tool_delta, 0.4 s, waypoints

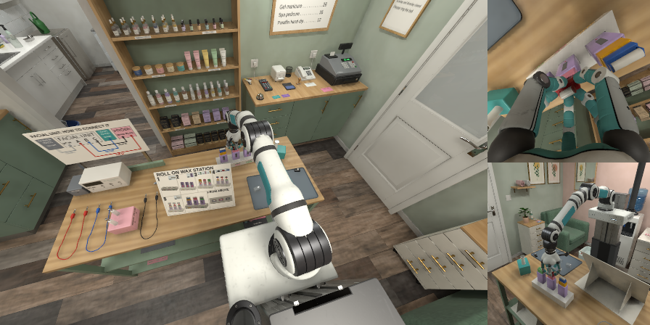R -58 830 768, 2 100 1, -30 0 95, 15, tips 0 -17 146, 25 -9 145, 9 12 145, -9 12 145, -26 -8 145. Base. Head -14 53. Camera 1002, 0 80 60, 100 0 0

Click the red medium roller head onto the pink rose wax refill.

R500500505500500500485t500516490i478503489m495486492r504486492l522503489 B500500500
